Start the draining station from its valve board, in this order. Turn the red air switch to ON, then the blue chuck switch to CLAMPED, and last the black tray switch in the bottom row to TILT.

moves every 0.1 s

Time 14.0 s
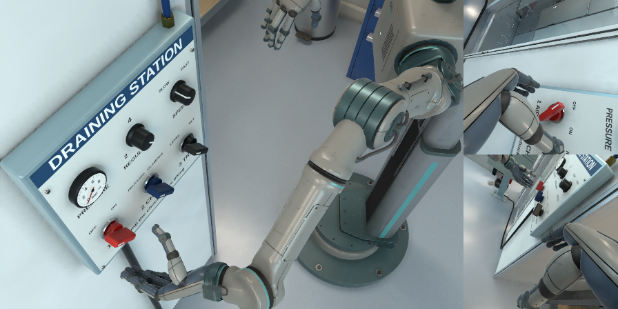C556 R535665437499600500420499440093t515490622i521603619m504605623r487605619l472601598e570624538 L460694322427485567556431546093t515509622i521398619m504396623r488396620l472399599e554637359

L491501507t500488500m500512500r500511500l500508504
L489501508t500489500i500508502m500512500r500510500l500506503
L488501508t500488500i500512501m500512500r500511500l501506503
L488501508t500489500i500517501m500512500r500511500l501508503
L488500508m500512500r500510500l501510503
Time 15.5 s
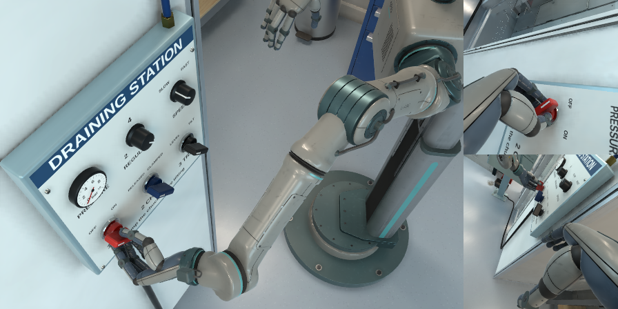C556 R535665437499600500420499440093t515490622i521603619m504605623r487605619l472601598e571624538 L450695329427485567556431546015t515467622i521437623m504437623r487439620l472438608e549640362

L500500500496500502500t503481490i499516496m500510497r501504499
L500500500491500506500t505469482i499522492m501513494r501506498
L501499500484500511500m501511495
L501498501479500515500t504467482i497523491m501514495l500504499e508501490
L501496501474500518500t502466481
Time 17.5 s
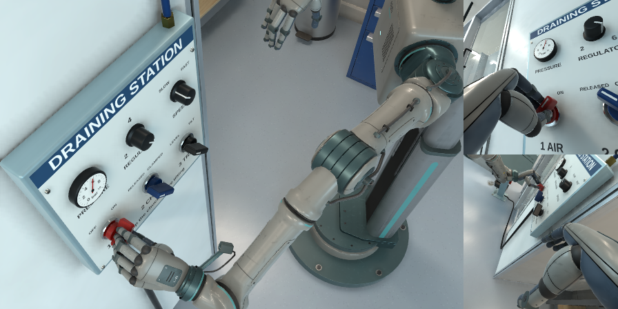C556 R535665437499600500420499440093t515490622i521603619m504605623r487605619l472601598e571624538 L452695331423517562542587527008t519464620i520439622m505444623r488446617l472447607e549663352

L500504500501501498500t499474487i500522492m500510495
L501504499502501497500t498489496i500508498m500504498
L503504497504500495500t500501500i501499500m500499500r500499500l500499500
L507503495507500493500t500503500i502497501m501497500r500497500l499497500
L513502492514501490500t500505500i501495501m501496500r500494500l499495500
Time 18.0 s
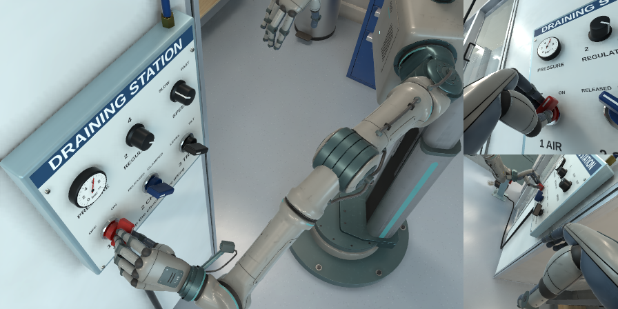C556 R535665437499600500420499440093t515490622i521603619m504605623r487605619l472601598e571624538 L453695330424517563546582533012t519466621i519437623m505440624r488445617l472446607e550661352

L518501492520501485500t498515500i501486500m500486499r500488501l498485502e514476492
L521500498528500480500t497515501i501484500m499485498r500482502l499484501
L523499506535500476500t497511501i502491500m499485498l500483500
L523499517539501474500m499494499r499490501l501489499
L523500524541501472500m500499500l501493499
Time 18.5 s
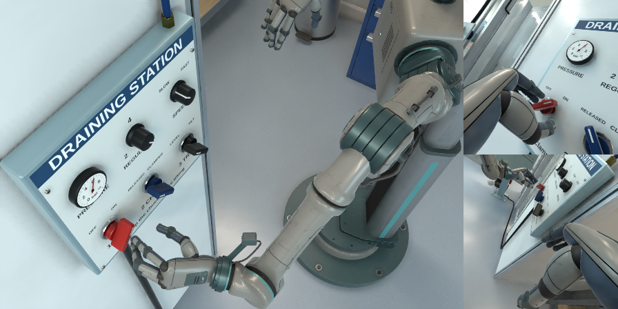C556 R535665437499600500420499440093t515490622i521603619m504605623r487605619l472601598e571624538 L464695332429506571569531566043t516481621i521423623m504422622r488426619l471425608e558641352

L521501529542500470500
L518501530542500471500t499497501i500503500m500504501r500502500l501501500
L512502528539500473500t499496500i500505499m500499500
L506503526535501475500t500487498i500510499m500502500r500506500l501506500
L497503521526501482500t500495500i500506500m500505500l500506500
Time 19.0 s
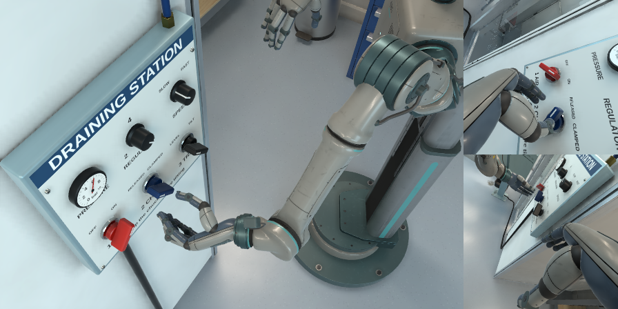C556 R535665437499600500420499440093t515490622i521603619m504605623r487605619l472601598e571624538 L472695347428488568562446557035t515477622i521429623m504424623r487427619l473425607e561622368

L490502516517500488500t500497500m500504500r500505500
L488501512509501494500t500500501m500504500
L488501509503501498500i500502500m499500500
L491500506t501486496i500509498m500504499
L494500504t500499500i500500499m500503500
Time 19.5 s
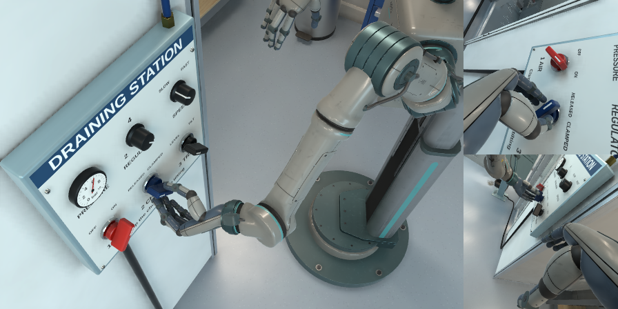C556 R535665437499600500420499440093t515490622i521603619m504605623r487605619l472601598e571624538 L467695353427485566556431546024t515471621i521435623m504429623r487432619l472429607e558622373

L497500502t500493498i500503499
Lt499506502i500495501
hold
hold
L500500500499500501500t500496500i500503500m500505500r500505500l500506500
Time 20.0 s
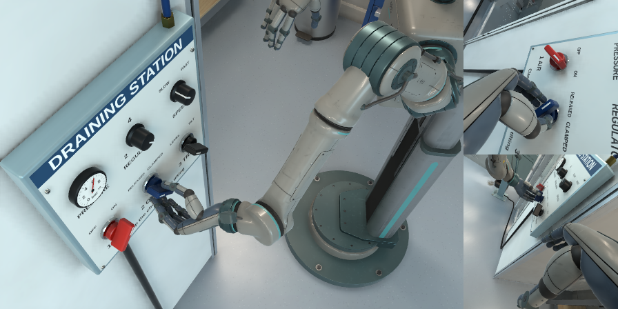C556 R535665437499600500420499440093t515490622i521603619m504605623r487605619l472601598e571624538 L466695353427485566556431546025t515472622i521433623m504432623r487432619l472429607e557622373

L500499500497500502500i500505500m500509500
L501499500494500504500t500494500m500504501r500505500l500506500
L501499500491500506500t500495500i500505499m500505500r500505500l500504500
L500499501485500510500t500496500i500504499m500505500r500505500l500503500
L500499501479500514500t500498500i500499500r500505500l500503500
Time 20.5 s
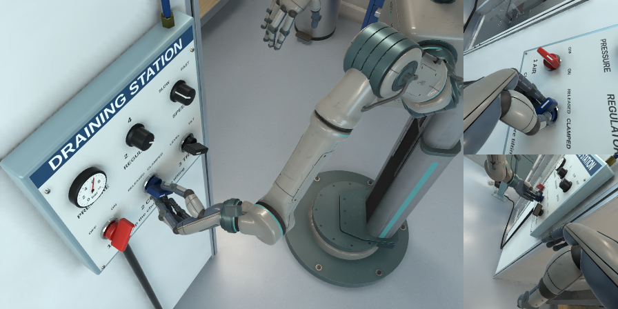C556 R535665437499600500420499440093t515490622i521603619m504605623r487605619l472601598e571624538 L466695354428489569562445556012t515466622i521438623m504440623r487440619l472437607e557622372

L501498502474500518500t500499499m500500499r500504500l500504500
L501498503470500521500t501484493i500508498m500503498
L501497503467500523500t503471485i499519494m500507496
L501497504465501524500t504463478i499527491m501511495l500501500
L502498504464501525500
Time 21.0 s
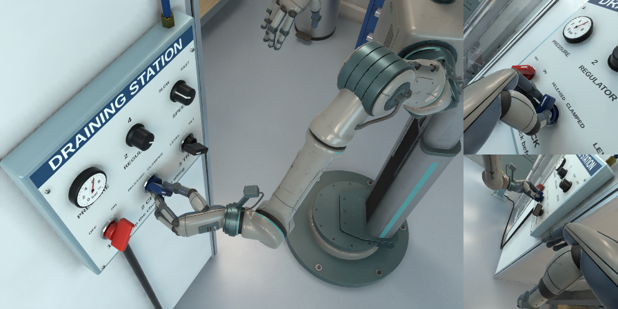C556 R535665437499600500420499440093t515490622i521603619m504605623r487605619l472601598e571624538 L467695355430502571571508570010t516463621i518435623m504442622r487444619l472441607e555628367

L502500503465500524500t503466480m501510495
L502500503466500524500i505527491m500511495
L502500504468501522500t500468481
L502501503471501519500
L501502503475501517500
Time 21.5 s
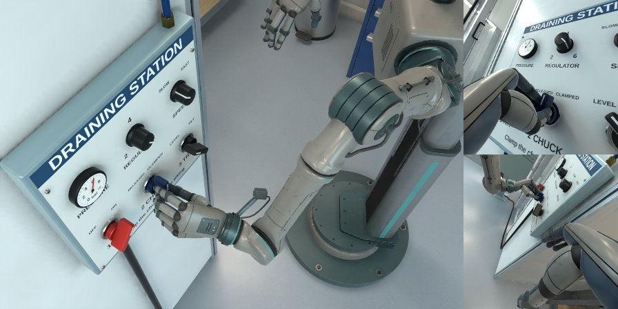C556 R535665437499600500420499440093t515490622i521603619m504605623r487605619l472601598e571624538 L468695356426515566554571545008t518462621i515435622m503443622r487444619l472441607e553637360

L501502502480501513500t499468481i504528490
L501502502486500509500
L500502501492500505500t498468481
L500500501i497523492
hold
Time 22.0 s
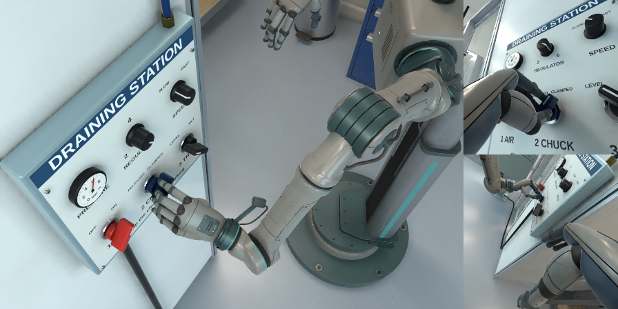C556 R535665437499600500420499440093t515490622i521603619m504605623r487605619l472601598e571624538 L468696356423518562542586528008t518463621i524437623m503443622r487444619l472441607e553641357

hold
hold
Lt499468481i499525491m502512494
L500500500500501499500t498483492i500513496m501506497
L501500499502501498500t501500500i501500500m499500500
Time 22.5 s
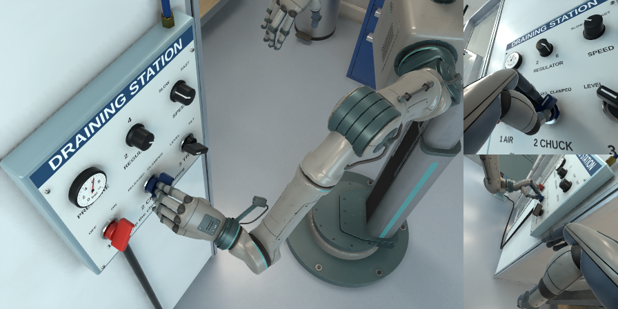C556 R535665437499600500420499440093t515490622i521603619m504605623r487605619l472601598e571624538 L468695356424518562543586527009t517463621i518437622m503441622r487444619l472441607e553641357

L502500498504500497500t500502500i503497501m499498500r500498500l500498500
L505500496505500496500t500504500i501495500m500496500r500495500l500495500
L510499494510500493500t499512500i501489500m500491500r500489500l499490501
L514499492517500489500t498520500i501485500m501485500r500484500l500486500e507488501
L518499495524500483500t498514500i501491499m501487500l500488500e508481506
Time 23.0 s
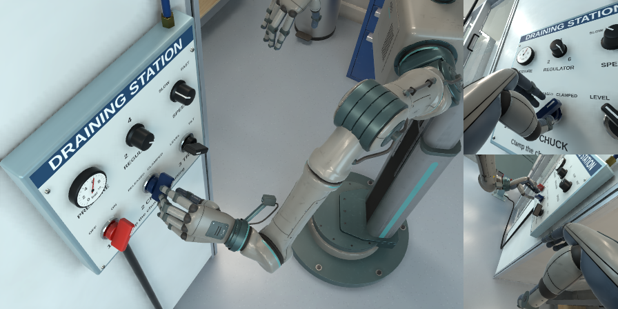C556 R535665437499600500420499440093t515490622i521603619m504605623r487605619l472601598e571624538 L473695353426515566554571545037t516478622i521423624m502429623r487430619l472429608e555637358

L521500502531500478500t499507500i501498499r500490500l501490499
L523499512536500475500m501497500
L524499521541500472500
L523500527543500472500
L521502531544500471500
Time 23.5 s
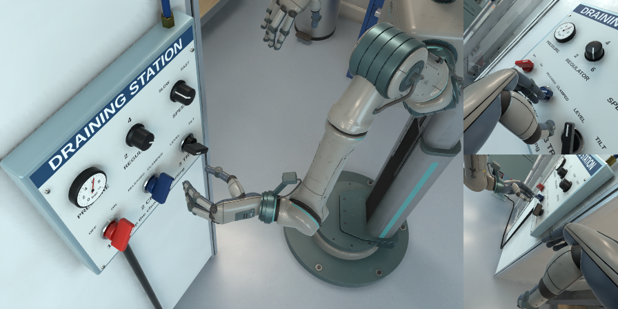C556 R535665437499600500420499440093t515490622i521603619m504605623r487605619l472601598e570624538 L486695363430498571571494570042t515481622i521424623m504424623r487424619l473422607e559621371

L515502529541500472500t500496500i500501500r500503500l500503500
L509502527539500474500t501483496i499508499m500504499
L501502523531500479500t500495500i500504500m500504500r500505500l500505501
L494502518522500485500t500498501i500503501r500505500l500506501
L489502513513501491500t499502502i500501501m500503501r500505500
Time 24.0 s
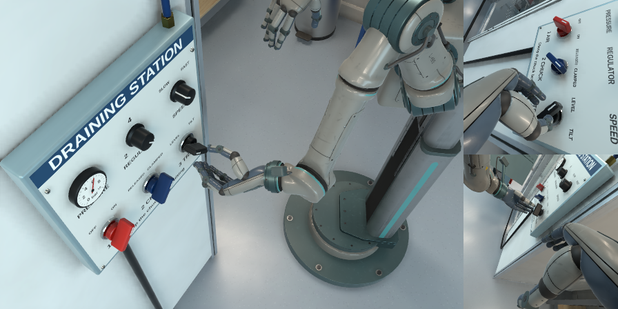C556 R535665437499600500420499440093t515490622i521603619m504605623r487605619l472601598e570624538 L487695375427486566557433548031t515474621i521428623m504428622r487429619l473428608e564611385

L488501509506501496500i500504500m500504500
L490500507m500504500
L493499505t501491498i500508499m500502500
L496500503t500499500i500501500m500499500l500499500
L498500501t501491497i500505499m500502499l499500500
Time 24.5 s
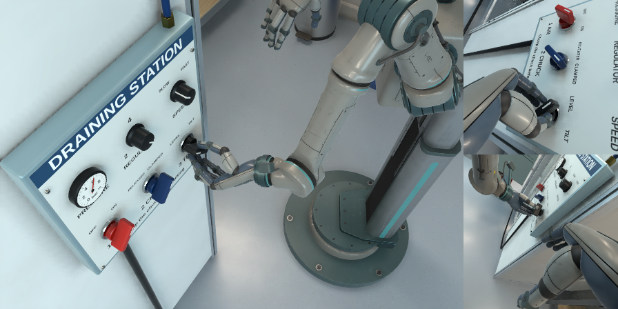C556 R535665437499600500420499440093t515490622i521603619m504605623r487605619l472601598e570624538 L483695378427485566556431546022t516469621i521435623m504431623r487432619l473430608e563612387

Lt499504501i500497500m500501500l499498500
hold
Lt499505502l501500500
L500500500499500500500t500502501i500508500m500509501r500505500l501508500
L500499500498500501500t501490497i500504499m500502499l500506500
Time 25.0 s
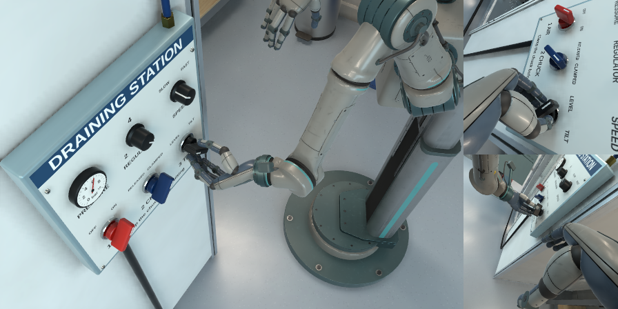C556 R535665437499600500420499440093t515490622i521603619m504605623r487605619l472601598e571624538 L483695378427486567556431546022t515472622i521436623m504436623r487434619l473433608e563612387

L500499500496500503500t500494500i500502500m500503500l500499500
L500499501493500505500t500495500i500503500m500504500r500505500l500505500
L501499501488500508500t500504501i500505499m500504500r500505500l500510499
L501499501482500512500m500505500r500505500l500498500
L500498501476500517500i500501500m500506500r500505500l500505500
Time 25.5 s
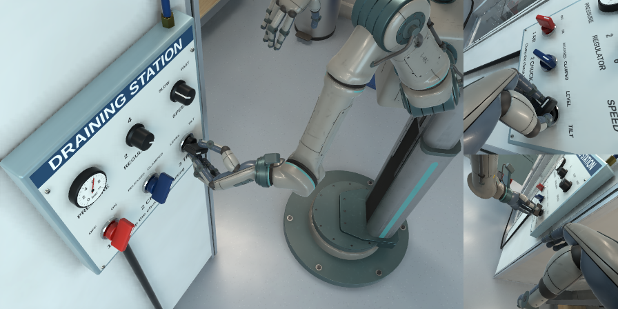C556 R535665437499600500420499440093t515490622i521603619m504605623r487605619l472601598e571624538 L483695379429491569565453560016t515470622i521437623m504441623r487441619l472437608e561613388

L501497502472500520500i500501500r500505500l500505499
L502496503468500522500i500501500m500505500r500505500e483514499
L502496505466500524500t501486496i500508498m501503498r500502500l501503500e481517499
L502496506465501525500t503472488i500518495m501507495
L502497506464501526500t505462479i499526492m501511494
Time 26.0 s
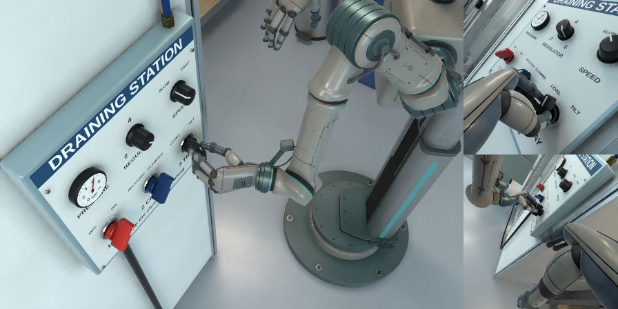C556 R535665437499600500420499440093t515490622i521603619m504605623r487605619l472601598e571624538 L484695380430506571570523568011t516465621i521436623m504443623r487446620l473443607e552620387

L502498505465501525500t505466480i499526491m501513493
L502500504468501523500t505466481i499526491m501514493r500501500l500501500
L502501504470501521500l500502500
L502501504473501518500m499515493
L502501504478501515500m499515493
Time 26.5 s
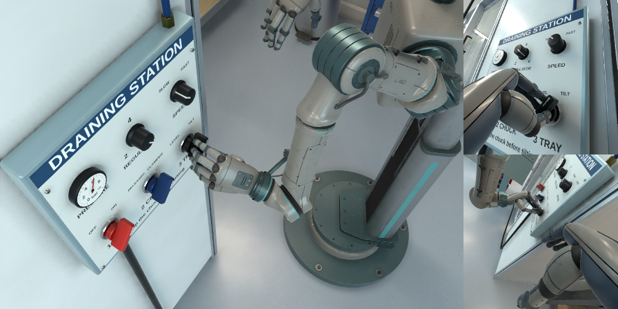C556 R535665437499600500420499440093t515490622i521603619m504605623r487605619l472601598e571624538 L484695380426516565552575541009t516465621i524438623m505443623r487446620l473445607e547629380

L501501503483501512500
L501501502489501508500t506466480r501507497
L501501502495501503500
Li495525491r501505498
hold
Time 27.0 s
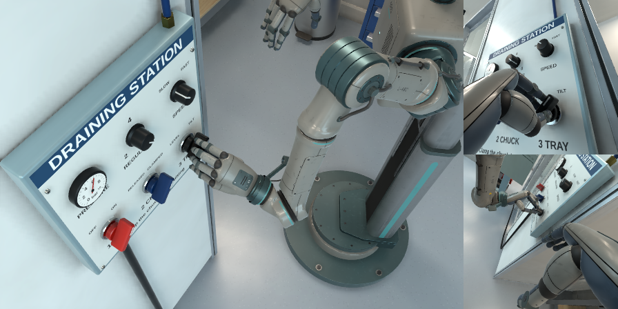C556 R535665437499600500420499440093t515490622i521603619m504605623r487605619l472601598e571624538 L484695380423517562542586528009t517465621i526438623m505443623r488449619l473445607e548630374

Lr501502499
Li493526490
Lt501481492i494515496m499507497r500501500
L503500503t500501500i501500500m499500500r499500500
L504500500t501503500i505497501m501498500r500498500l500497500
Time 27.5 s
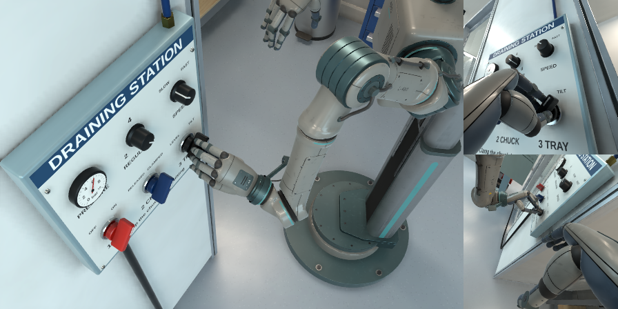C556 R535665437499600500420499440093t515490622i521603619m504605623r487605619l472601598e571624538 L485695380423518562542586527012t517466621i525437623m504442623r487448619l473445607e549630374

L507501499t501504500i504495501m501496500r500496500l500495501
L512500495t500501500i502499500m501499499r500498500l500497500
L519500490t500503500i501499500m500499499r500498500l500497500
L524500484t499513500i500487499m500484499r500483500l500485500
L528501480t498525501i498477499m499477500r500470500l499476499e523497472
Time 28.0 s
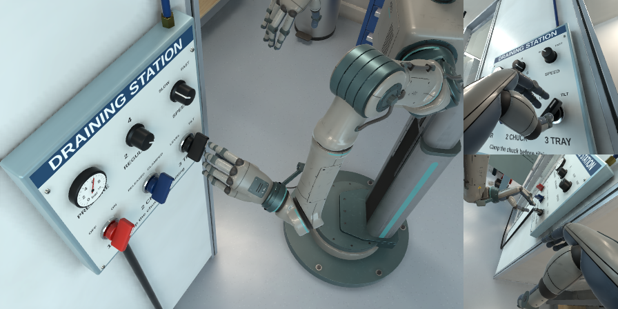C556 R535665437499600500420499440093t515490622i521603619m504605623r487605619l472601598e571624538 L494695375424518562543586527030t517474621i528426623m506431623r487437620l473434608e553629368

L530500478t498534501i497470497m499464500r500465501l499468495e528497469
L530500479t499528501i497474496m499471500r500468501l498474493
L526500483t499520499i495484496m499478499r500479500l501483494
L519501488t499510499i496493498l501492496
L511500492r500494499l500494497
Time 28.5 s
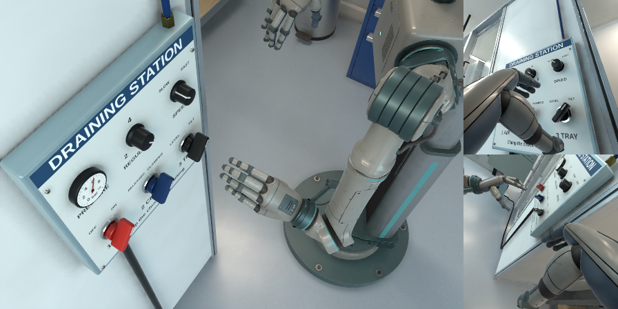C556 R535665437499600500420499440093t515490622i521603619m504605623r487605619l472601598e571624538 L506695367424518562543586527093t515508622i522396619m504396623r487399620l472403601e565628356

Lr500496499
L501500499l499497498
hold
hold
hold
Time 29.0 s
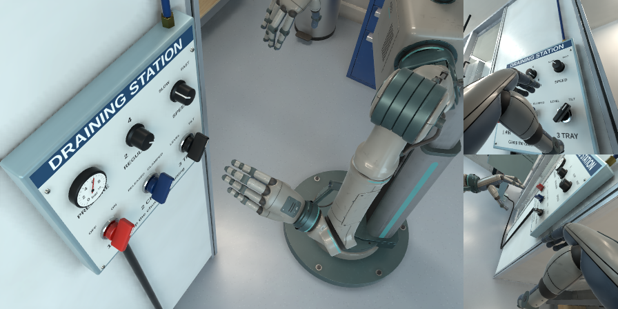C556 R535665437499600500420499440093t515490622i521603619m504605623r487605619l472601598e571624538 L508695366424518563543586527093t515510622i522396619m504395623r487395619l471399599e566628355

hold
hold
hold
hold
hold
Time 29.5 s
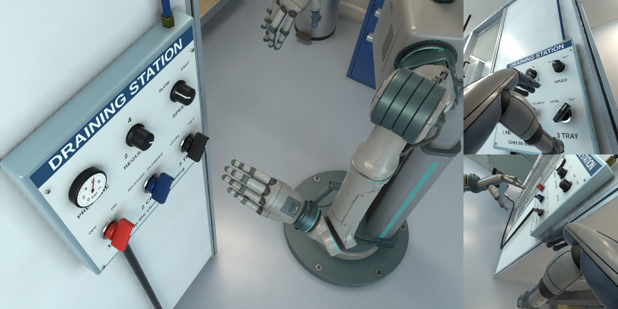C556 R535665437499600500420499440093t515490622i521603619m504605623r487605619l472601598e571624538 L508695366424518563543586527093t515510622i522396619m504395623r487395619l471399599e566628355

hold
hold
hold
hold
hold
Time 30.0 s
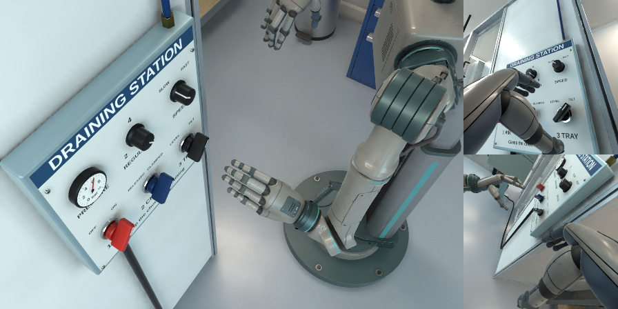C556 R535665437499600500420499440093t515490622i521603619m504605623r487605619l472601598e571624538 L508695366424518563543586527093t515510622i522396619m504395623r487395619l471399599e566628355

hold
hold
hold
hold
hold
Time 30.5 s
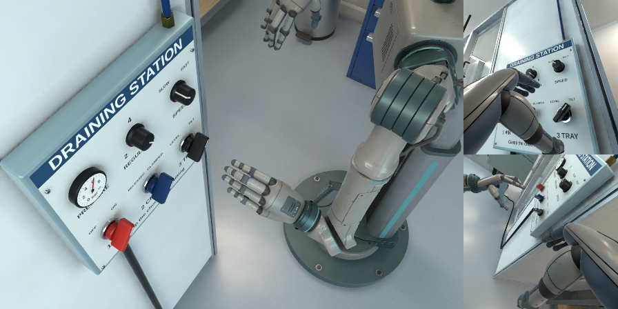C556 R535665437499600500420499440093t515490622i521603619m504605623r487605619l472601598e571624538 L508695366424518563543586527093t515510622i522396619m504395623r487395619l471399599e566628355

hold
hold
hold
hold
hold
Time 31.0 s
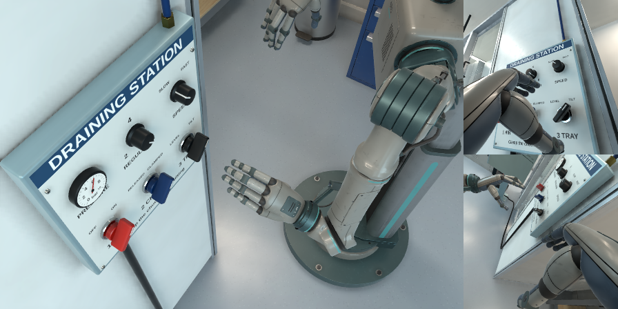C556 R535665437499600500420499440093t515490622i521603619m504605623r487605619l472601598e571624538 L508695366424518563543586527093t515510622i522396619m504395623r487395619l471399599e566628355

done
